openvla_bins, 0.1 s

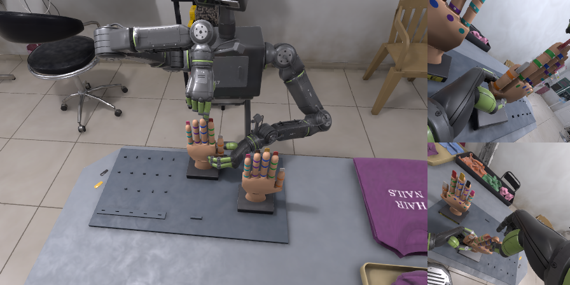R -20 -91 837, 2 66 75, -10 75 -65, 16, tips 15 25 124, 15 68 125, 7 44 74, -10 40 66, -22 39 60. L -6 44 986, -98 4 21, 11 -74 66, 22, tips 16 -29 124, 25 -66 125, 6 -66 125, -11 -43 56, -22 -41 51. Base. Camera 871, -4 -66 -75

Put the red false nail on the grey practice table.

129 128 129 128 128 128 41 128 128 128 128 128 128 128 128 128 128 128 128 128 128 128 128 128 128 128 128 128 20 128 128 128 128 128 128 128 128 128 128 128 128 128 128 128 128 128 128
